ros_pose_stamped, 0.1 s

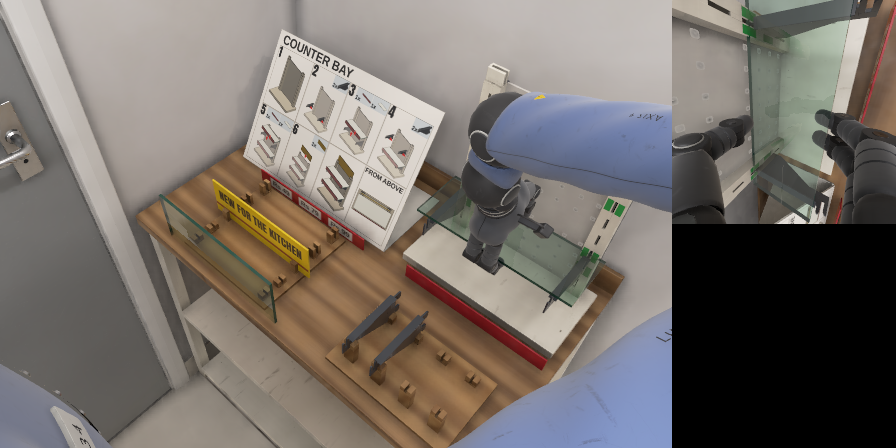R 851 -106 154, 50 -2 -86, -86 5 -51, 79, tips 0 -52 177, 15 49 178, -15 50 177. Camera 152 -312 934, 50 43 -75, 65 -76 0
pose: {position: {x: 0.8514, y: -0.1061, z: 0.1541}, orientation: {x: -0.665, y: 0.700, z: -0.187, w: 0.183}}
gripper: {position: 0.0789}
thumb: {thumb_x: 0.0000, thumb_y: -0.0518, thumb_z: 0.1770}
index: {index_x: 0.0152, index_y: 0.0493, index_z: 0.1776}
middle: {middle_x: -0.0152, middle_y: 0.0500, middle_z: 0.1774}

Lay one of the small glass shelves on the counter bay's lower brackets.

pose: {position: {x: 0.8510, y: -0.1059, z: 0.1496}, orientation: {x: -0.665, y: 0.700, z: -0.186, w: 0.182}}
gripper: {position: 0.0778}
thumb: {thumb_x: 0.0000, thumb_y: -0.0517, thumb_z: 0.1769}
index: {index_x: 0.0152, index_y: 0.0493, index_z: 0.1786}
middle: {middle_x: -0.0152, middle_y: 0.0489, middle_z: 0.1784}
